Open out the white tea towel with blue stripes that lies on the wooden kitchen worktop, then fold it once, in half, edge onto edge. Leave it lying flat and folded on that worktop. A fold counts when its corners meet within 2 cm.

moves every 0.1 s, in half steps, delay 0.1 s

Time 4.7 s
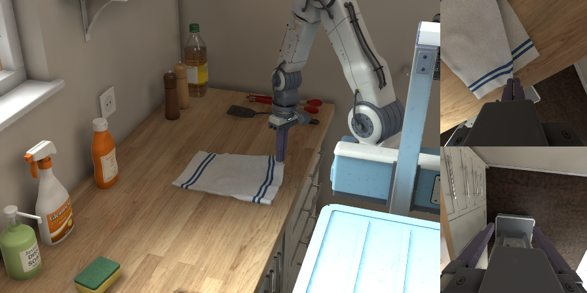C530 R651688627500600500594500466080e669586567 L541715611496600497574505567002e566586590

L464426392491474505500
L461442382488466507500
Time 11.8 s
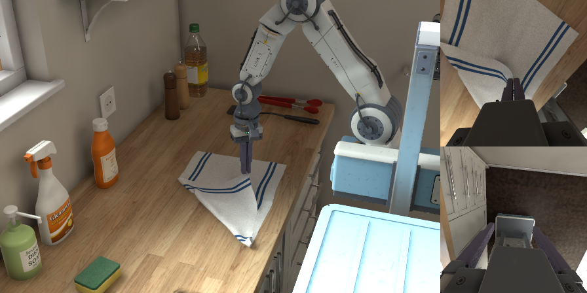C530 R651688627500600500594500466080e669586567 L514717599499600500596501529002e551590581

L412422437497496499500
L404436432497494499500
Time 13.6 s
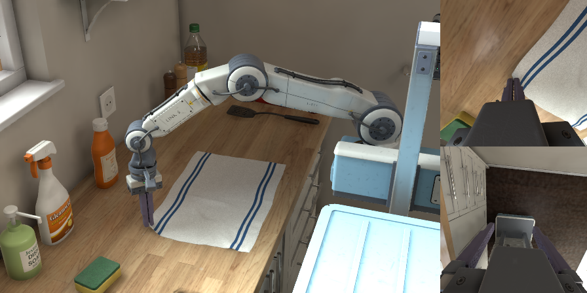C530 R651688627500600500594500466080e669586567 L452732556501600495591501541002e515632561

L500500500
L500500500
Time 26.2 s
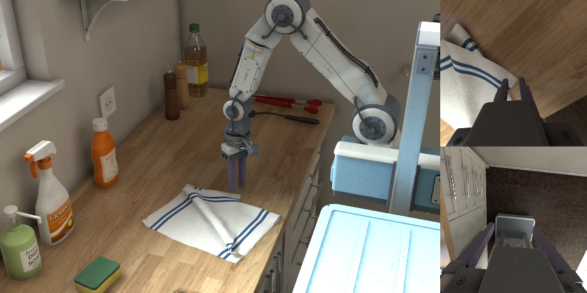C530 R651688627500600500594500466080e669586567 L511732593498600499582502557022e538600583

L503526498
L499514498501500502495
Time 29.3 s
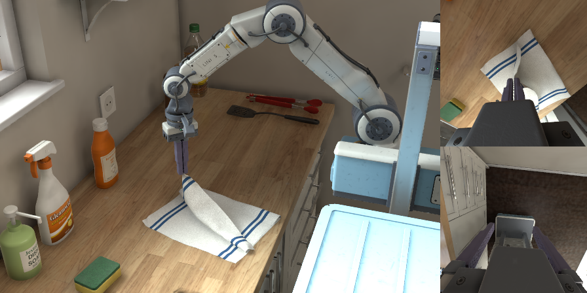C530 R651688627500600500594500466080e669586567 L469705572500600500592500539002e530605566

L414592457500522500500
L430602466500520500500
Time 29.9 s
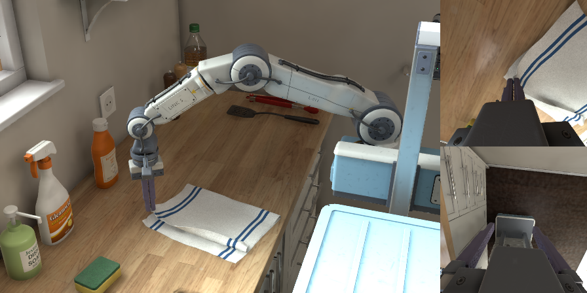C530 R651688627500600500594500466080e669586567 L452727563500600500597500525002e516629563

hold
hold
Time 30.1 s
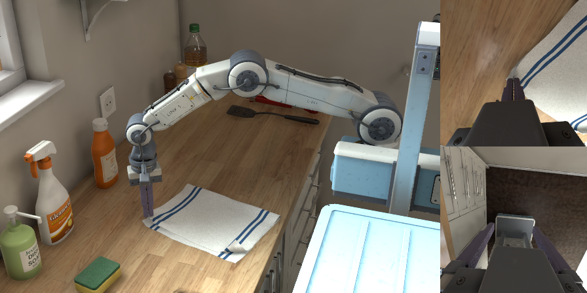C530 R651688627500600500594500466080e669586567 L451729563500600500597500524002e515629563

hold
hold
L497514495
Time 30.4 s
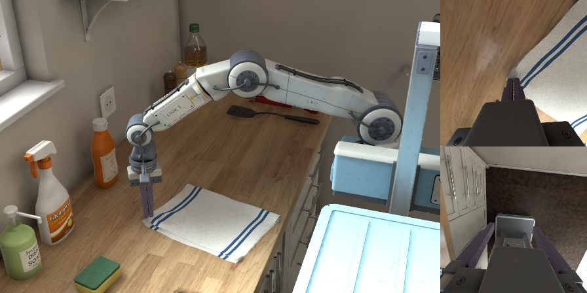C530 R651688627500600500594500466080e669586567 L451729563500600500597500524002e515629563

L495526491500500500516
hold
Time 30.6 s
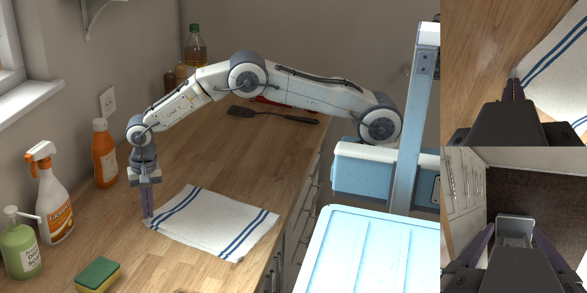C530 R651688627500600500594500466080e669586567 L451731562500600500597500524016e515631562

L498504497500500500506
L500474500
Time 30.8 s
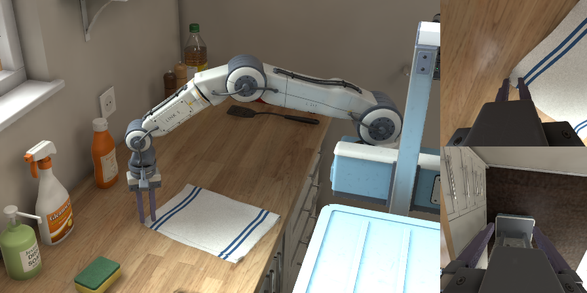C530 R651688627500600500594500466080e669586567 L451732562500600500597500524022e514632562

L504446503500500500506
L516416512
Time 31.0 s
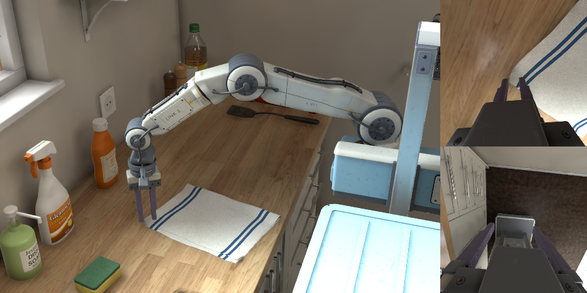C530 R651688627500600500594500466080e669586567 L451728562500600500597500524028e515629562

L529396523500500500506
L546394536
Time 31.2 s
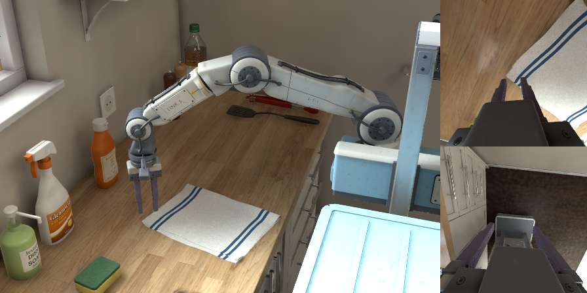C530 R651688627500600500594500466080e669586567 L453720564500600500597500524034e518622563

L561402548500500500507
L576418563
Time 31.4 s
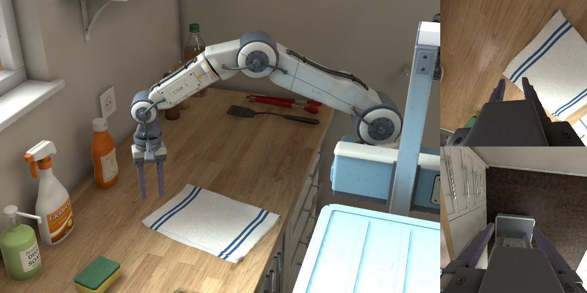C530 R651688627500600500594500466080e669586567 L458711567499600500597501524041e524614565

L588434570501500497506
L595452575
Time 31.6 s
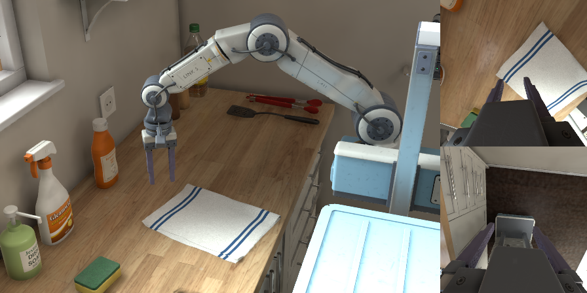C530 R651688627500600500594500466080e669586567 L465704573499600500597501524047e530605568

L599466578501500497507
L601478581
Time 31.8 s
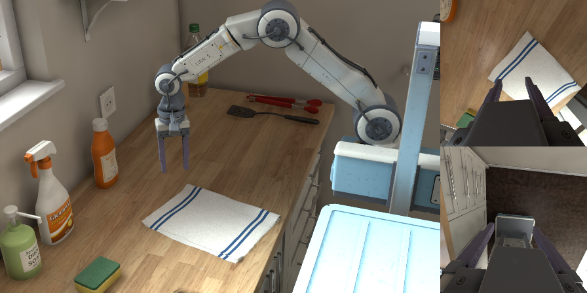C530 R651688627500600500594500466080e669586567 L474701580500600500597500524054e536599571

L602488583500500500506
L603496582
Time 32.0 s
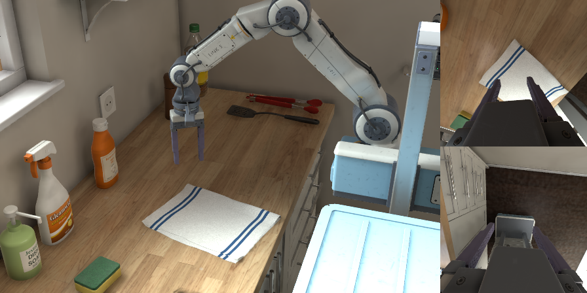C530 R651688627500600500594500466080e669586567 L483699587500600500597500524060e542594574

L603502582
L601508581
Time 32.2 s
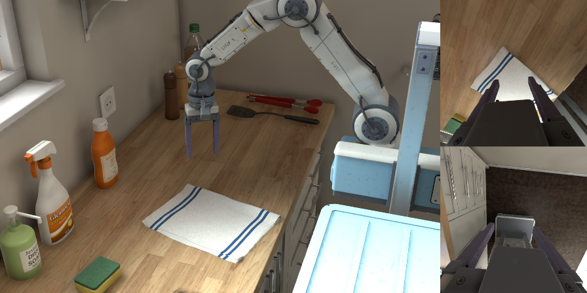C530 R651688627500600500594500466080e669586567 L492699594499600500597501524060e548591577

L596512577
L583514566
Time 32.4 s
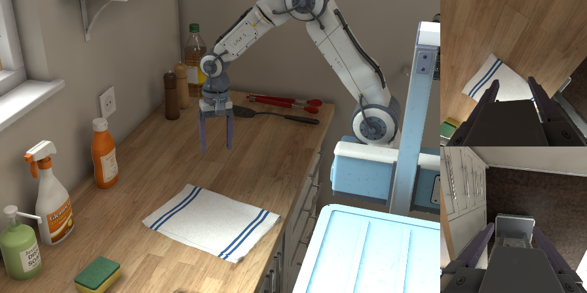C530 R651688627500600500594500466080e669586567 L501700601499600500597501524060e552589579

L565512551
L540508530
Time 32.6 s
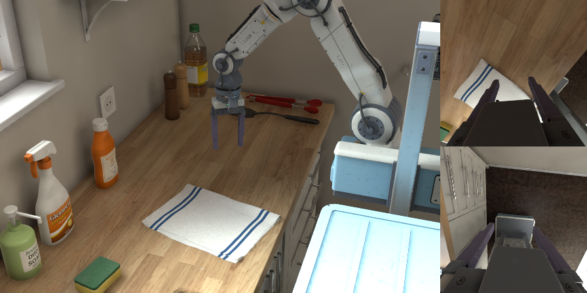C530 R651688627500600500594500466080e669586567 L507702606499600500597501524060e555588582

hold
L505502504
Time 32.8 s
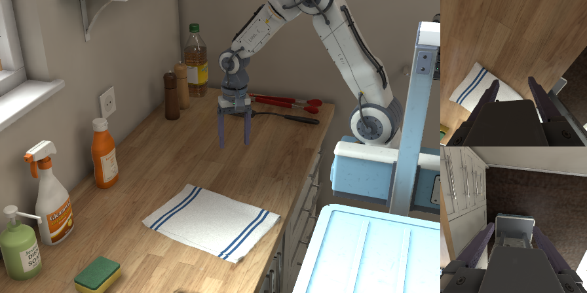C530 R651688627500600500594500466080e669586567 L509702608499600500597501524060e556588582

hold
hold
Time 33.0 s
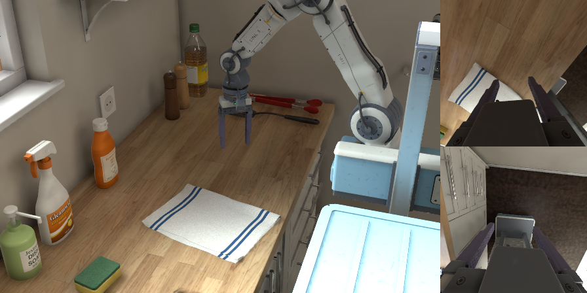C530 R651688627500600500594500466080e669586567 L509702608500600500597500524060e556588582

hold
hold
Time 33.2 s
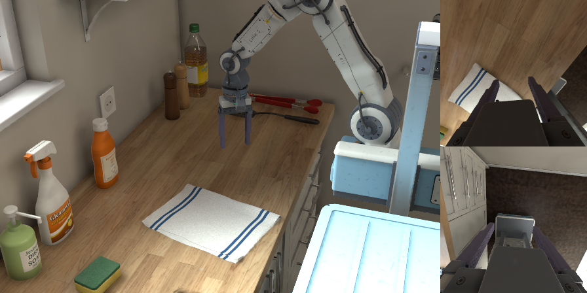C530 R651688627500600500594500466080e669586567 L509702608500600500597500524060e556588582

hold
hold
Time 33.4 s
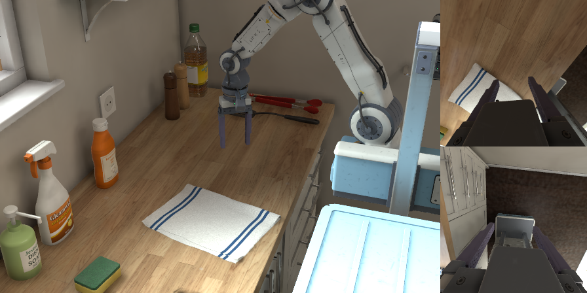C530 R651688627500600500594500466080e669586567 L509702608500600500597500524060e556588582

hold
hold
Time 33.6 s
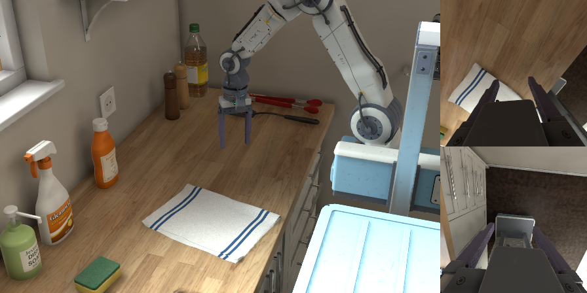C530 R651688627500600500594500466080e669586567 L509702608500600500597500524060e556588582

hold
hold
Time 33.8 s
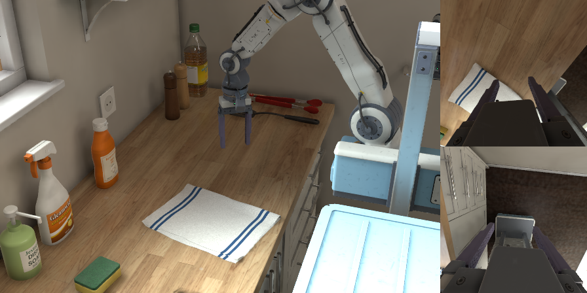C530 R651688627500600500594500466080e669586567 L509702608500600500597500524060e556588582

done
